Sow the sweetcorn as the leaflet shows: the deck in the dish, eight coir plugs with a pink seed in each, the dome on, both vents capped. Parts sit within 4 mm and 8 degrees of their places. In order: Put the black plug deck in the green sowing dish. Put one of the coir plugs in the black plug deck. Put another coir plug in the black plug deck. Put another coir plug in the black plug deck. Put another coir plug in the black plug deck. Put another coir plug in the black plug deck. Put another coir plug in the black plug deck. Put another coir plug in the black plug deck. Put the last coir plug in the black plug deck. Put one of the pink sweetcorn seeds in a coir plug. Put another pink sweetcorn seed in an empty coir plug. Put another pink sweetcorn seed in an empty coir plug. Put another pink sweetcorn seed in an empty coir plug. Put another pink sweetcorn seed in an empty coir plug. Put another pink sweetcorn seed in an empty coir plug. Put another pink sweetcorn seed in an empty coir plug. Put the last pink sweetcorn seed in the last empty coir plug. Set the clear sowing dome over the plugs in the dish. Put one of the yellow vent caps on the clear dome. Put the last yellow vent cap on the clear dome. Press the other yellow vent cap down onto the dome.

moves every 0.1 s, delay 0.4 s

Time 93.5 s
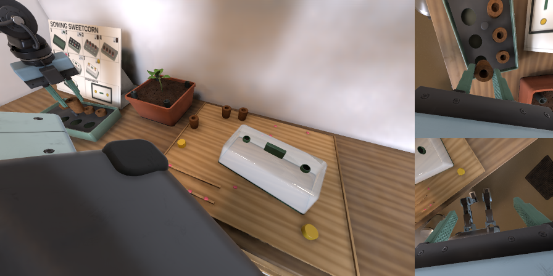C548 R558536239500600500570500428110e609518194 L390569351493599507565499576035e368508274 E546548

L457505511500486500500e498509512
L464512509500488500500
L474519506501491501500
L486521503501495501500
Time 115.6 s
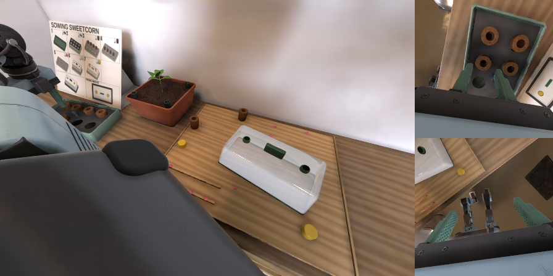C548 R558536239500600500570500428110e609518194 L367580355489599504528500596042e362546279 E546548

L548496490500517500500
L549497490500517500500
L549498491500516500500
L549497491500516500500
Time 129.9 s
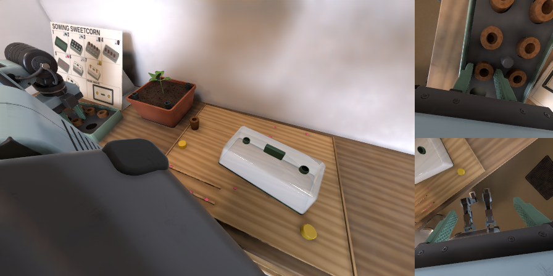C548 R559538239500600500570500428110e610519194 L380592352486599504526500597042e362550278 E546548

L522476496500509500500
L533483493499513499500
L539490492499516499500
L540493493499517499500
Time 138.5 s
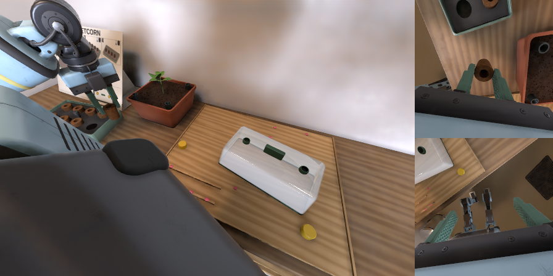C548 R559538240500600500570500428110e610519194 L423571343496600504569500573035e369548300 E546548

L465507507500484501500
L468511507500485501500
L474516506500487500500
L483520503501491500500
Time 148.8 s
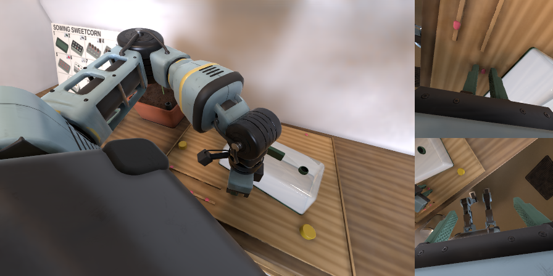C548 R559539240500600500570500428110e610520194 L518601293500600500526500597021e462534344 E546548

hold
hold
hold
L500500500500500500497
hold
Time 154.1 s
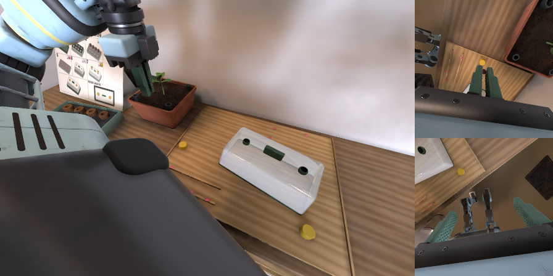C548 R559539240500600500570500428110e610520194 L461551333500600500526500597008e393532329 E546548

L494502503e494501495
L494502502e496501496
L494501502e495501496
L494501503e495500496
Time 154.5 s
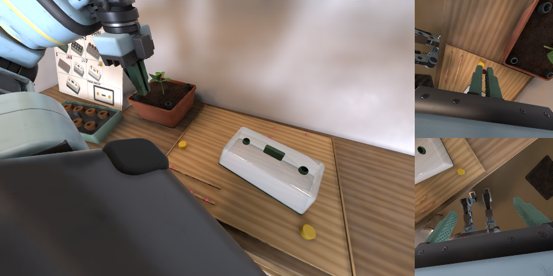C548 R559539240500600500570500428110e610520194 L459551334500600500526500597008e391532327 E546548

L494502503e494501495
L494501503
L494501502
L494501502
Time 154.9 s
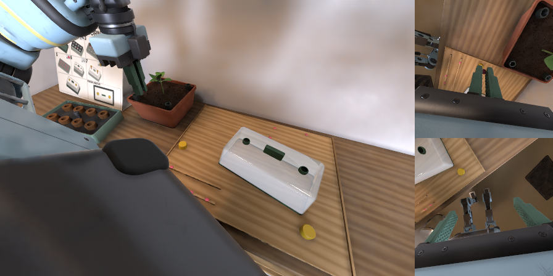C548 R559539240500600500570500428110e610520194 L456552336500600500526500597008e389532325 E546548

L493502503
L482505508e481476472
L467508514e474463453
L457510517e475468450
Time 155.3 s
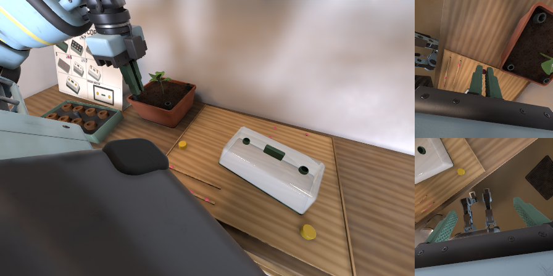C548 R559538240500600500570500428110e610519194 L454552337500600500526500597008e386530322 E546548

L454511517
L454512519
L454513519
L454512518
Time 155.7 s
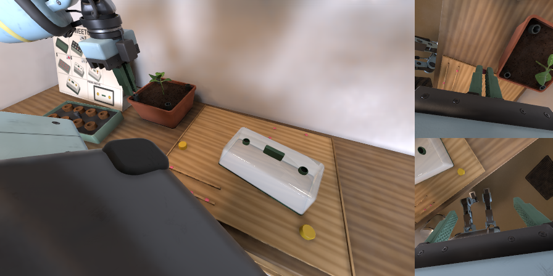C548 R559539240500600500570500428110e610520194 L446555340500600500526500597008e378520309 E546548

L454511517
L454512517
L453513518e495505490
L453512518
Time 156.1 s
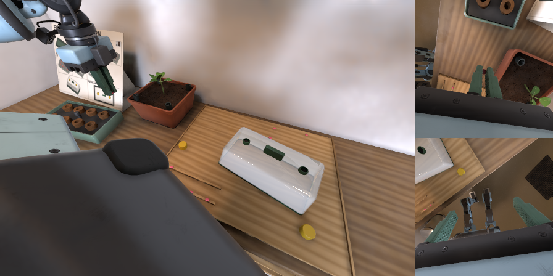C548 R559539240500600500570500428110e610520194 L426560348500600500526500597008e371516295 E546548

L454511518
L455511517
L455512517
L455513517e500509507
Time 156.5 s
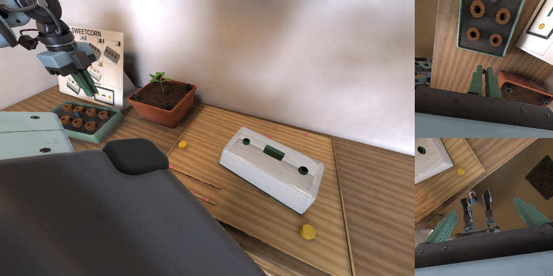C548 R559539240500600500570500428110e610520194 L405565356500600500526500597008e368516288 E546548

L456513518
L457512518
L457511519
L462515517
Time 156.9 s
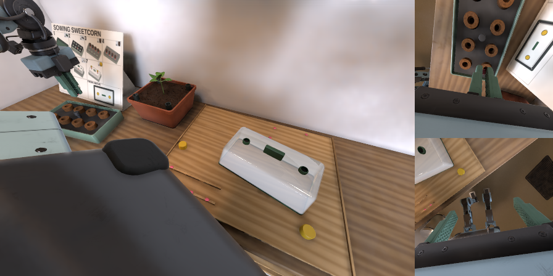C548 R559539240500600500570500428110e610520194 L385570363500600500526500597008e368518288 E546548

L469520514
L479522510
L489522505
L496519502
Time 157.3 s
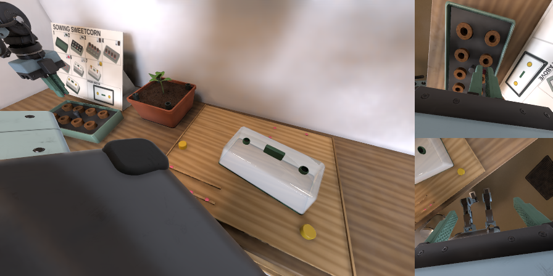C548 R559538240500600500570500428110e610519194 L366575371500600500526500597008e369522294 E546548

L499513501
L501506501
hold
L501500500
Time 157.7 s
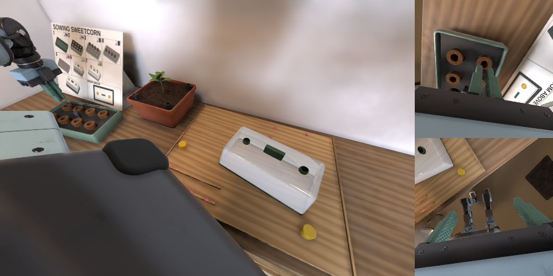C548 R559538240500600500570500428110e610519194 L356584375500600500526500597008e370526299 E546548

Le499504499
hold
hold
L500500500
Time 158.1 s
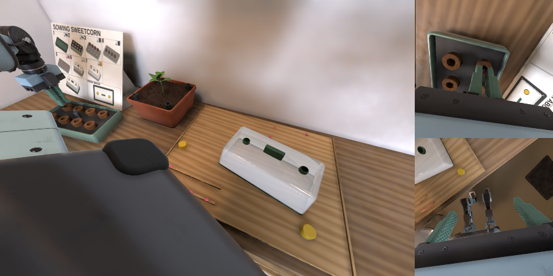C548 R559538240500600500570500428110e610519194 L356588375500600500526500597008e370526299 E546548

L500501500
L499503500
L499503500
L499503500
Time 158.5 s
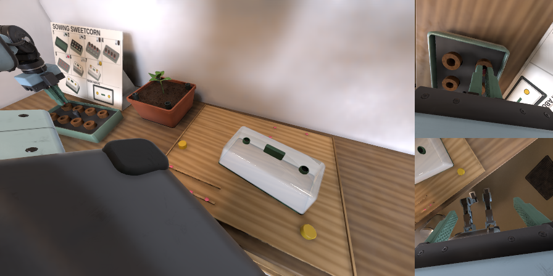C548 R559538239500600500570500428110e610519194 L356588375500600500526500597008e370527299 E546548

L500503500
L500503500
L500502500
hold
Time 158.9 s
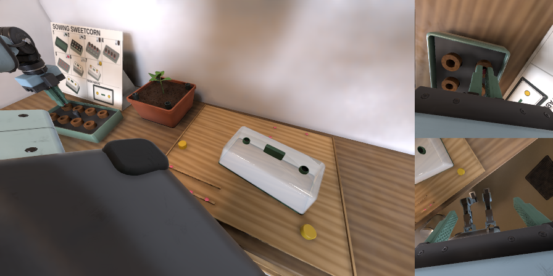C548 R559538240500600500570500428110e610519194 L355589375500600500526500597008e370527299 E546548

hold
L501500500
hold
hold
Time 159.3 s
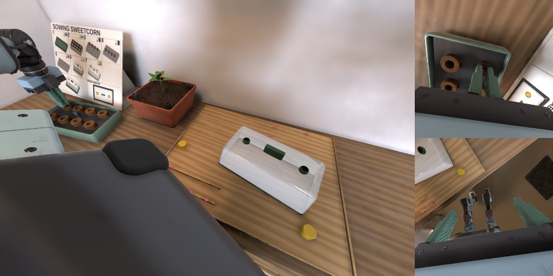C548 R559538240500600500570500428110e610519194 L355590375500600500526500597008e370527299 E546548

L500500500500500500510
hold
hold
hold
hold
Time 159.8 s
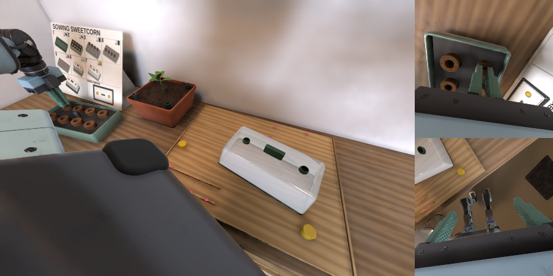C548 R559538240500600500570500428110e610519194 L356590375500600500526500597008e370527299 E546548

hold
L500497500
L500493501
L500486501
L502480500
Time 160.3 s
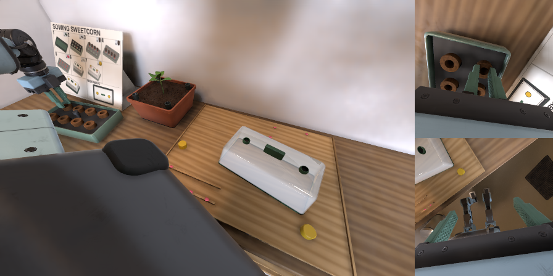C548 R559538240500600500570500428110e610519194 L356590375500600500526500597018e370527299 E546548

L507475498
L516474496500501500500
L528481491e495492487
L538489486500502500500
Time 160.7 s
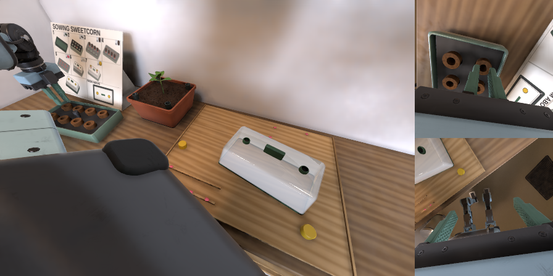C548 R559538239500600500570500428110e610519194 L356585375500600500526500597018e370527299 E546548

L544495483
L546498481499502500500
L547498481499502499500e497496489
L547498482500502499500
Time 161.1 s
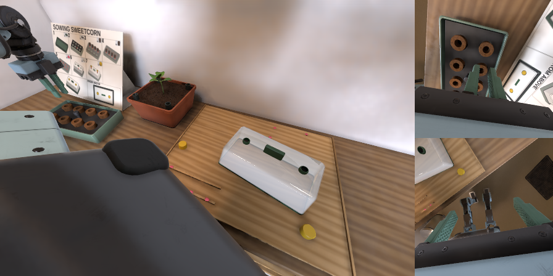C548 R559539240500600500570500428110e610520194 L365577373500600500527500596018e370524296 E546548

L547498482500502499500
L546498482500502499505
L546497482499502499500e501500502
L545497482499502500500
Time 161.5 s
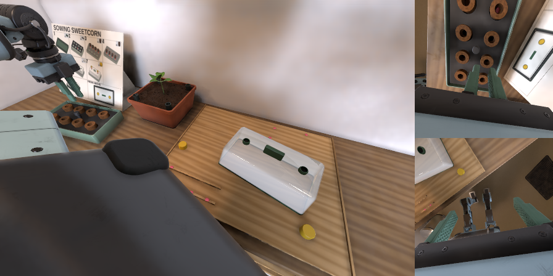C548 R559539240500600500570500428110e610520194 L385576365499600500530500595018e368520290 E546548

L546498482500502500497
L545499482500502499500
L545498483500502499500e504505515
L545498483499502499500
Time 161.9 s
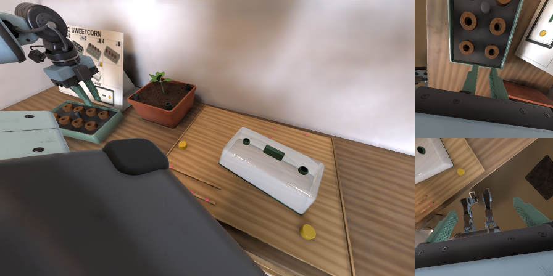C548 R559539240500600500570500428110e610520194 L405574357499600500533500594023e368519289 E546548

L544498483499502499500
L544499483500502500500
L545498483500502500500
L546498484
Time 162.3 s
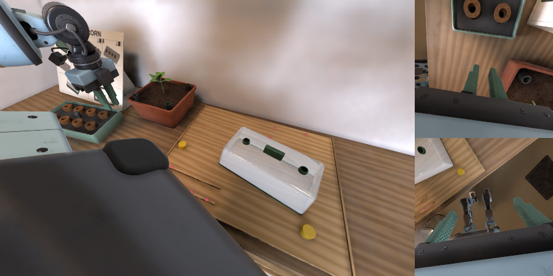C548 R559539240500600500570500428110e610520194 L424573349499600501536499593020e369519293 E546548

L546498484500502500500e523526542
L547499485500503500500
L548498487
L549499490499502499500
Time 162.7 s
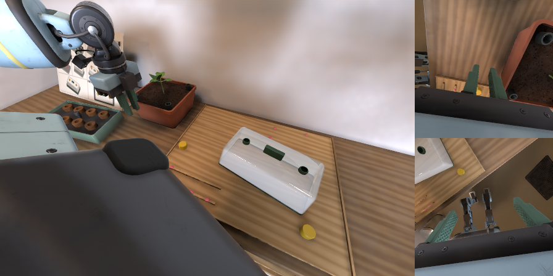C548 R559539240500600500570500428110e610520194 L444572342499600500539500592020e374522305 E546548

L549499494e560543543
L550500497500502500500e559526534
L549500500e554509526
L548501502500502500500e549500520
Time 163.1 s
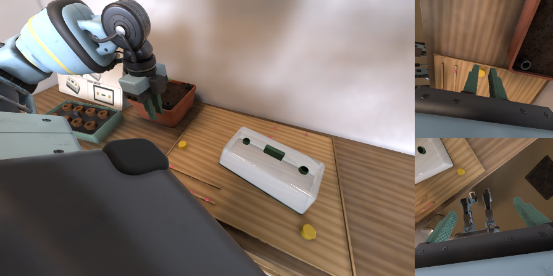C548 R559538240500600500570500428110e610519194 L464571336499600501541500591020e388536325 E546548

L548502503500502500500e544492515
L548502503500502499500e542486511
L549502504500502499500e541483508
L549502504500502500500e540481506
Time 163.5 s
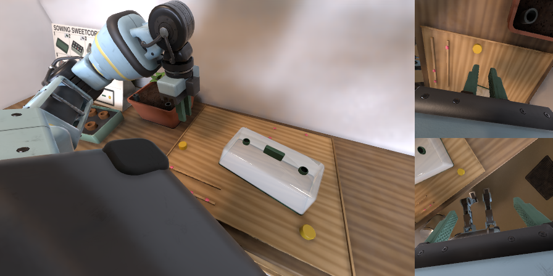C548 R559539240500600500570500428110e610519194 L485571335499600500543500590020e413549340 E546548

L550501505500502499500e540476503
L550502505500502499500e540481501
L549501505500502499500
L548501505500502499500
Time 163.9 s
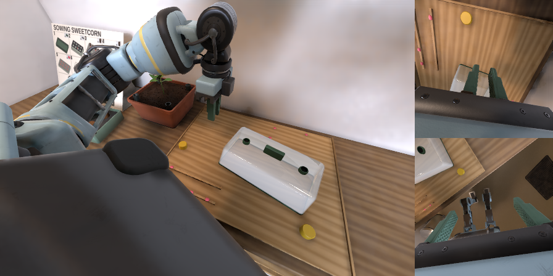C548 R559539240500600500570500428110e610520194 L506573337499600500546501589020e432545346 E546548

L549500505501502499500
L550503504
L548506504500502499500
L543512504
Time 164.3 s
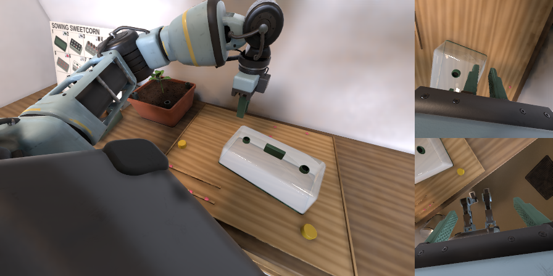C548 R559537239500600500570500428110e609519194 L530571339499600500549500587020e456535345 E546548

L532522503500501499500
L520530502500501499500
L510535502
L503533501
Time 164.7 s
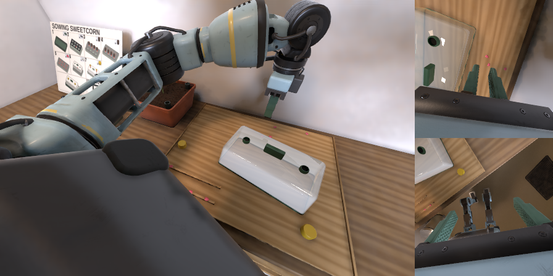C548 R559537239500600500570500428110e609519194 L548573340499600500551500586020e471534342 E546548

L500529500
L500524500
L500517500
L499510500
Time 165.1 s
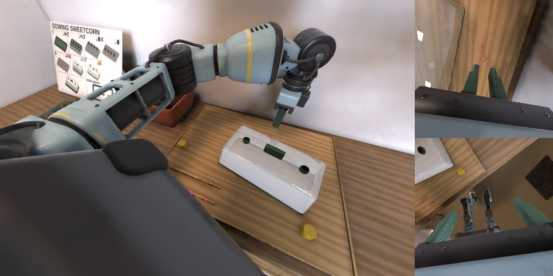C548 R559537239500600500570500428110e609519194 L556585341499600500551500586020e480539339 E546548

L500504501
hold
L500500500
hold
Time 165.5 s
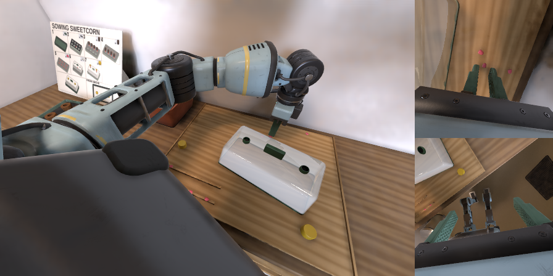C548 R559537239500600500570500428110e609519194 L556594341500600500552500586020e479544339 E546548

L500501500
L500502500
L500504500
L500504500
L500504500
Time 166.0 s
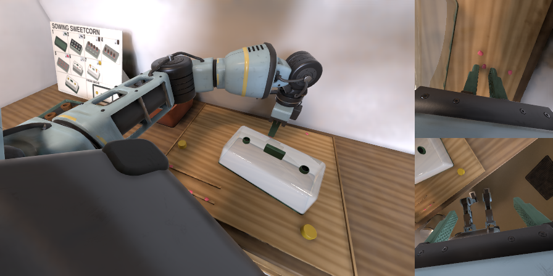C548 R559537239500600500570500428110e609519194 L556595341500600500552500586020e479545339 E546548

L500505500
L500505500
L500505500
L500504500
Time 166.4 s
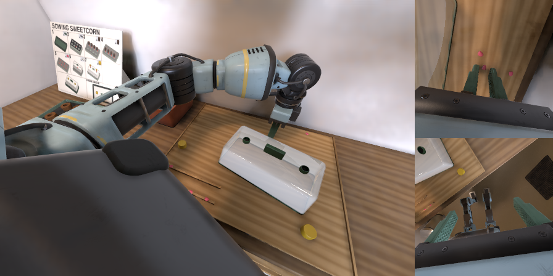C548 R559537239500600500570500428110e609519194 L556596341500600500552500586020e479546339 E546548

L500505500
L500505500
L500505500
L500504500
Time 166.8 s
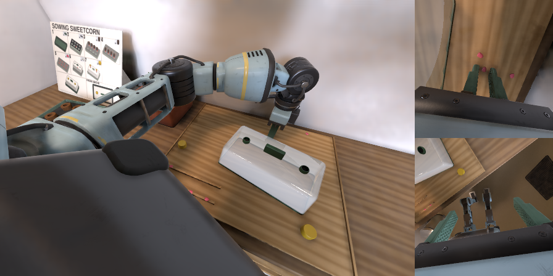C548 R559537239500600500570500428110e609519194 L556599341500600500552500586020e479547339 E546548

L500500500
hold
hold
hold
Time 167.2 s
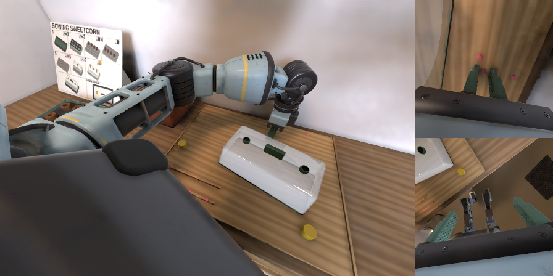C548 R559537239500600500570500428110e609519194 L556600341500600500552500586020e479548339 E546548

hold
hold
L500500500500500500497
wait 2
L500500500500500500497
hold
